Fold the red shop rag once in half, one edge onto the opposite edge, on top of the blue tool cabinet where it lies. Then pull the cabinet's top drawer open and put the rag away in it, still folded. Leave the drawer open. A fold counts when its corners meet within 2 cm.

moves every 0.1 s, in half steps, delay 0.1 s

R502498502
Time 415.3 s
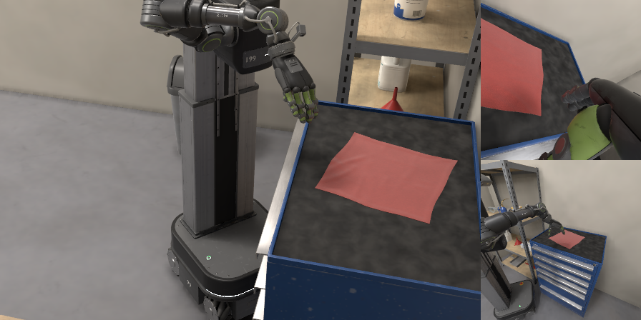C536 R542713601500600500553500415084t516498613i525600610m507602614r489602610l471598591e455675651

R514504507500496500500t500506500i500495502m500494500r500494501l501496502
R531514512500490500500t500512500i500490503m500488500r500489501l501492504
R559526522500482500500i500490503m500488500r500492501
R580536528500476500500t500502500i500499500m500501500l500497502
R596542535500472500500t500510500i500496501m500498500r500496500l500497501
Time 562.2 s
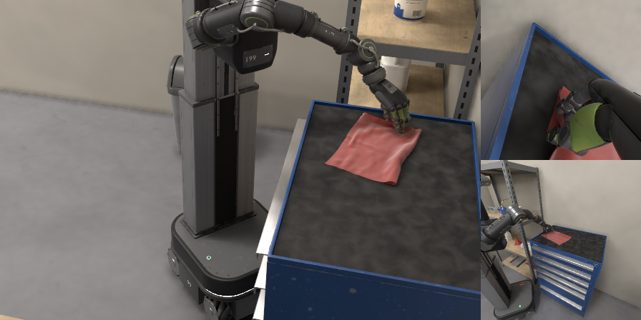C536 R614751647503600497579496439029t517538613i524580614m506585616r488593611l473585596e519676659

Rm500512499r499513496
Ri501509499l499507497
Ri500510498m500505499r500507497l499506497
Ri500509498r500505498
Rr500505498
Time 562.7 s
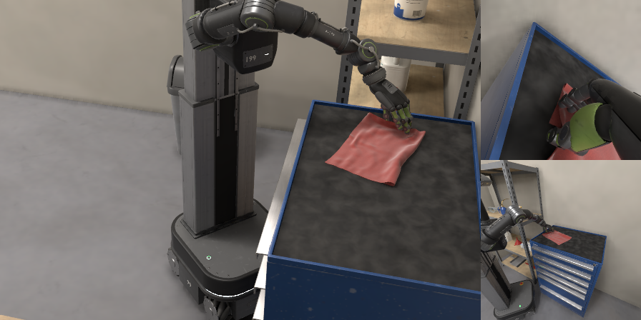C536 R614751647502600498579497439042t517538613i525594612m506599615r487608607l471594593e519677659

hold
R498504500502500502500r500502499l500498501
R494500502506500506500l500498501
R486498501506496506500r500501499
R474498502504488504500
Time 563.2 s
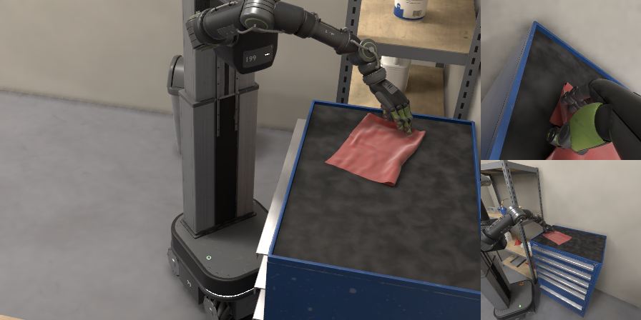C536 R613751647500600500579500439044t517539613i525597611m506599614r487613605l471594593e518677658

R462498505500482500500r500502499l501499501
R458498505500482500500r500502499
R458498503500482500500
R460500501500482500500r500501499l500502499
R460500499500482500500e455496477
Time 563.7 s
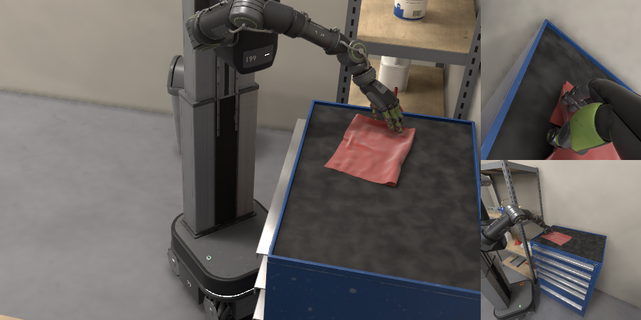C536 R604751647499600501587501451044t517538613i525597611m506600614r487614604l472593593e509673654

R460500497500484502500r500501499e458500475
R458498495500484502500
R458500495500484500500r500502499
R460500495500484500500
R460500493500484500500
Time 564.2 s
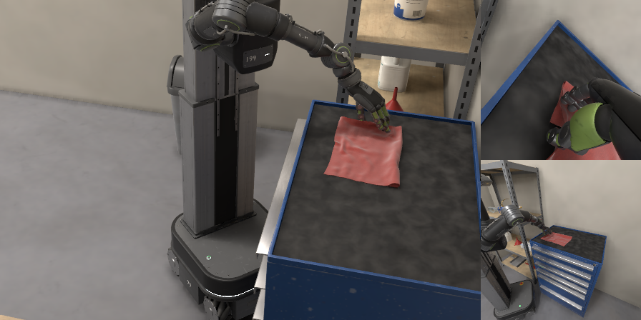C536 R594751646499600500593501464044t517538613i525597611m506600614r487612605l471595592e498673649

R463498491500484502500r500502499
R465500492502486502500
R472500496502488502500
R486500499500494500500
hold
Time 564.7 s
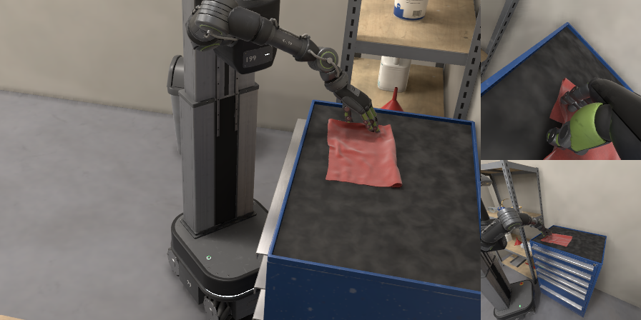C536 R586751644499600501597501475044t517538613i525597611m506600614r487614604l471595592e490674645

hold
hold
R500496500498502494500
R500494502497504488500
R502494502495512484500e495482514
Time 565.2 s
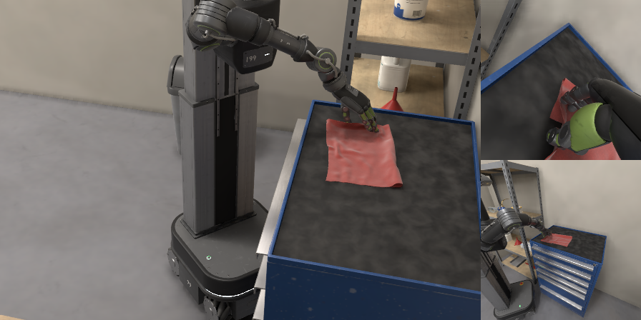C536 R586751644501600499597499475044t517538613i525597611m506599614r487614604l471595592e489673646

R506496502495520486500
R508496501497528490500
R510496499496534494500
R510498499496538494500
R512498497496538494500
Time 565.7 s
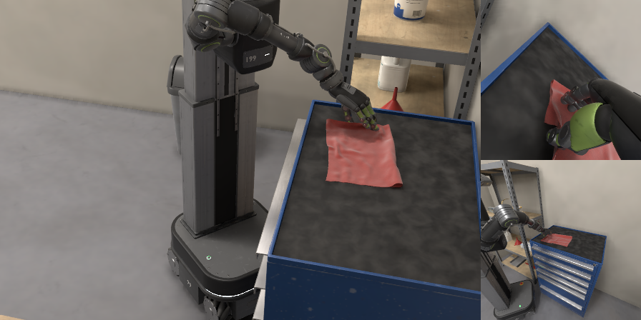C536 R588750644510599495589489456044t517538613i525597611m506599614r487614604l471595592e492669650

R512498497498538496500
R512498497500538498500
R514500499500538500500
R514500499500538500500
R516500497500536502500
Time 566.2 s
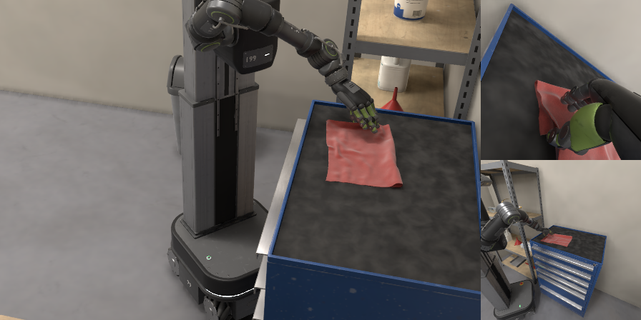C536 R591750642510599490570486430044t517538613i525597611m506599614r487614604l471595592e501669653

R516500495502536502500
R516500497502534502500
R514498497504532502500
R510498499502526502500
R508500499502518502500
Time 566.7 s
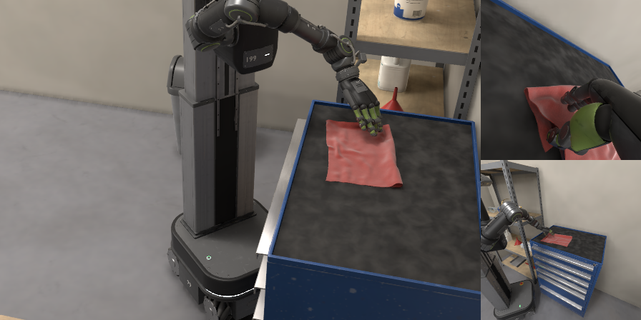C536 R594750641505599490547489413044t517538613i525597611m506599614r487614604l471595592e511671657

R504500502500510500500
R502498500500504500500
hold
hold
R500500502
R500500500504504500500
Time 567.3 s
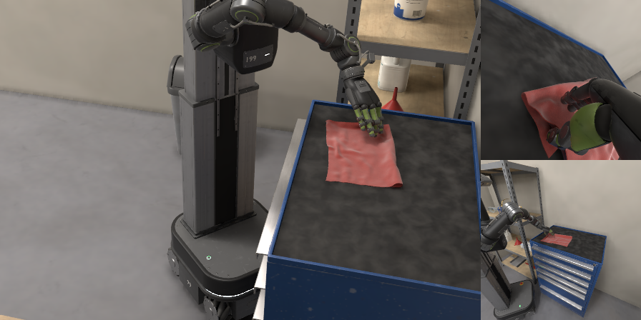C536 R595750641504599490541490410044t517538613i525597611m506599614r487614604l471595592e512671658

R502502496508512503500
R502502496510514505500
Re507514492
hold
R500500500
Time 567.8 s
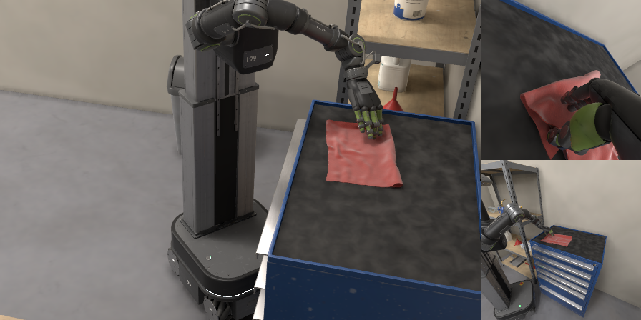C536 R595751641501600495535495407044t517538613i525597611m506599614r487614604l471595592e513673657

hold
Ri500496501m500496500r501496502l500498501
R500498502i501496501m501495501r502495503l498498501
Ri502496501m502495501
Ri502495501m502496501r501495502l498498501
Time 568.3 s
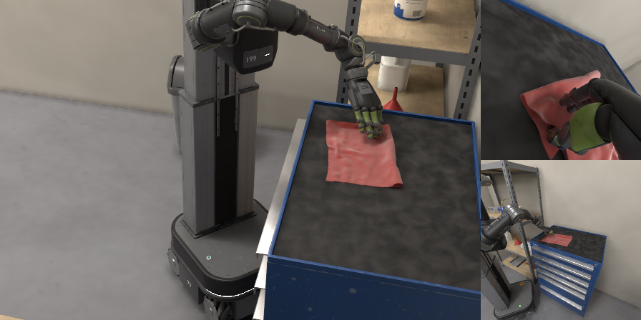C536 R595751640502600495535495407039t517538613i525591612m507595615r488610606l470593593e513674657

Ri502495501m501495501r500495502l498498501
Ri501495501m500495500r500495502l498498501
Ri501495501m500495501r500495502l498498501
Rm500495500r500495502l499498501
Ri500496500m500496500r500495502
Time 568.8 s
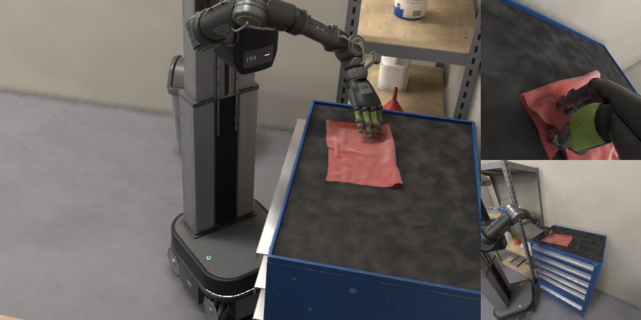C536 R595751640502600495535495407032t517538613i527583614m508588616r488602609l467590595e513673657

Rm500495500r500495502
Ri500498500r500495501l501498501
Ri500498500m500497500r500495501
Rm500497500r500495501
Ri500498500m500497500r500495501l501498501
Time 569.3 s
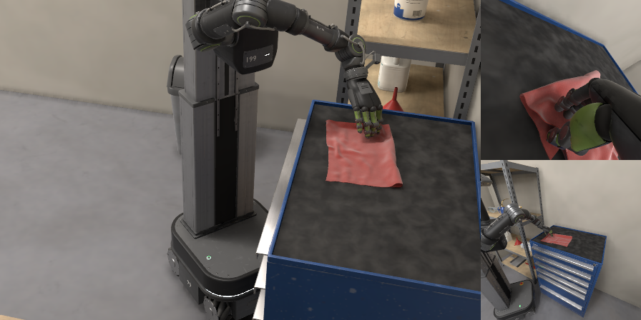C536 R595751640502600495535495407027t517538613i527580614m508583616r489595611l468588596e513673657

Rt500505500i498500500m499491498r500496500l504499500
Rm499490498l504498500
Rm499490499r500498499l503496501
Rt500505499r500497499l501495501
Rt500507498m500495500r500496500l500495501
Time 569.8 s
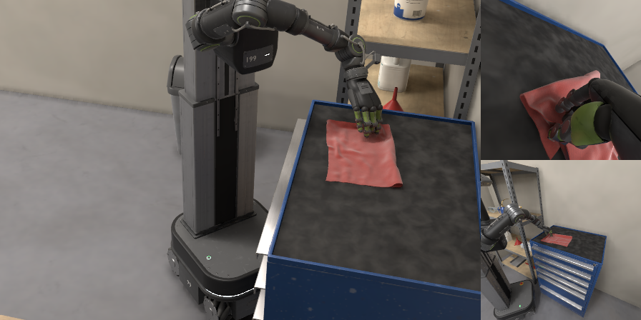C536 R595751640502600495535495407017t517543613i525580614m507571615r489589611l472582597e513673657

Ri500503500m500494500r500495500l500495501
Ri500505500m500494500r500494500l500494501
Rt500503499m500494500l500494501
Rm500494500r500495500l500494501
Rm500494500r500495500l500494500
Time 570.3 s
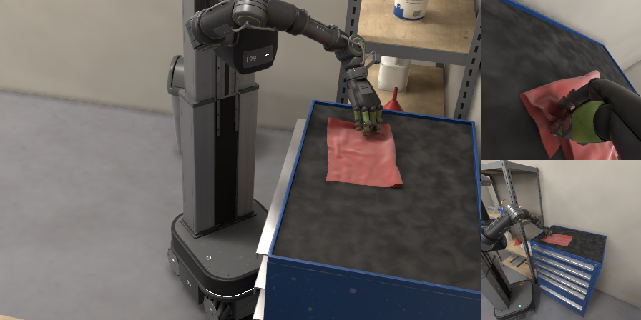C536 R595751640502600495535495407009t517549612i525585613m507563615r489582611l472571599e513673657

Rm500494500r500495500
Rt500496501m500493499r500495500l500497500
Rm500492499r500495500
Rm500492499r500495500
Rm499492499r500495500l500498500
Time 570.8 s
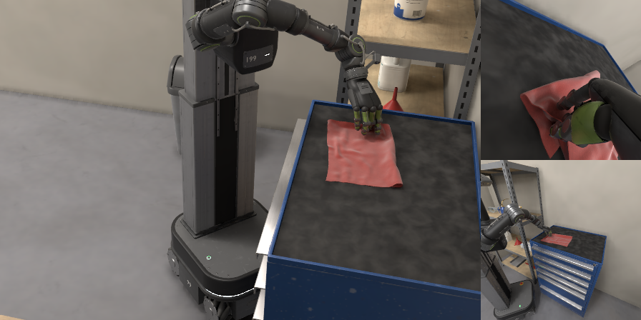C536 R595751640502600495535495407011t517544613i525585613m507557616r489575611l472567599e513673657

Rt500503499i499498500m499496498r500492500l500499500
Rt500509497i499496500m499496497r500491500
Rt501514496i499494501m499495497r500492500
hold
Rt501512496
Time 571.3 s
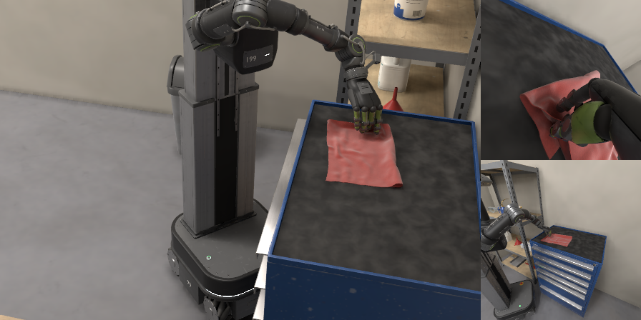C536 R595751640502600495535495407006t517547612i524580614m506558616r489564611l472566599e513673657

Rt501511496i500496500m500491497r500498500l500498500
Rt501512495i500496500m500489497r500496500l500495500
Rt501512495r500495500
Ri500498500l500496500
Ri500498500r500497500l500497500
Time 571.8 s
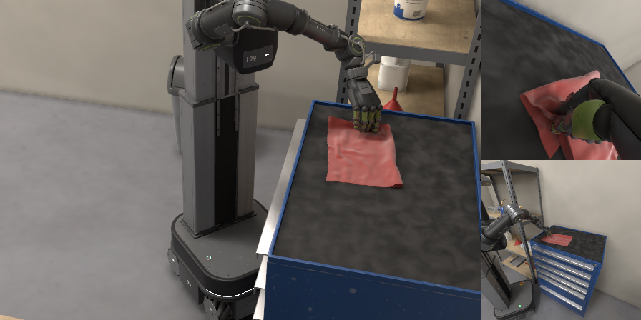C536 R595751640502600495535495407000t519550611i524573614m507557617r489559611l472561599e513673657

Rr500498500
hold
Rl500499500
Rr500499500
R500498500
R500490500
R502482502
R506474502498502498500
R510472505
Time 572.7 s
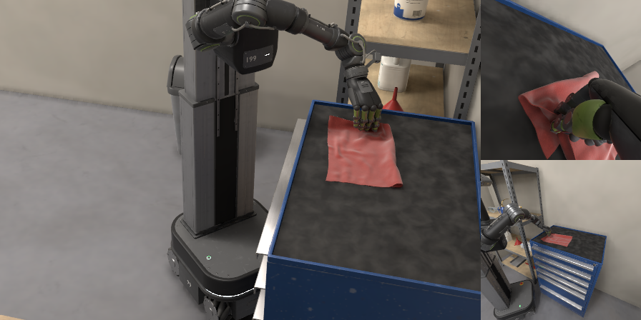C536 R595749640502600495535495407000t519551611i524572614m507557617r489557611l472559599e513673657

R514470505496502498500
R518472505494502500500
R526474506494502500500
R532476506494502498500
R536478506494502498500
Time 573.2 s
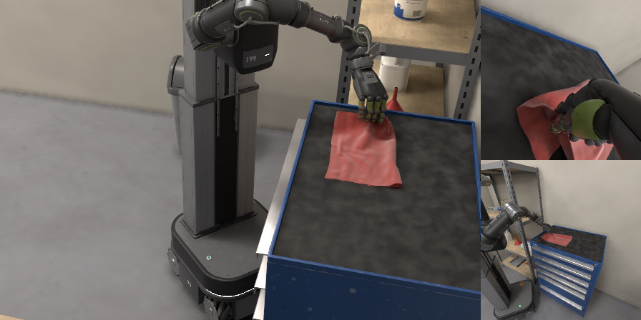C536 R600742641503600492533491406000t519551611i524572614m507557617r489557611l472559599e516672661

R538482507494502498500
R536484506494502498500
R530486504
R518490501496500498500
hold
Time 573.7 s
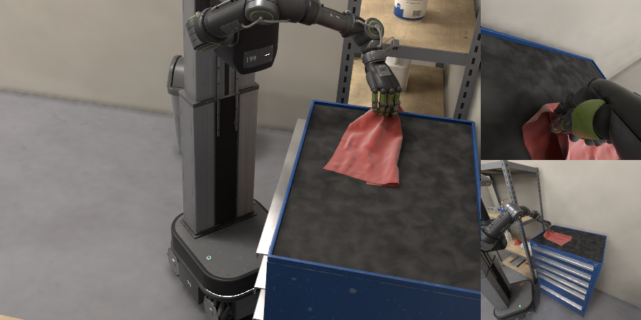C536 R608738642504599487532487406000t519551611i524572614m507557617r489557611l472559599e522674665

hold
R498498502
hold
Re499516480
Re497536460
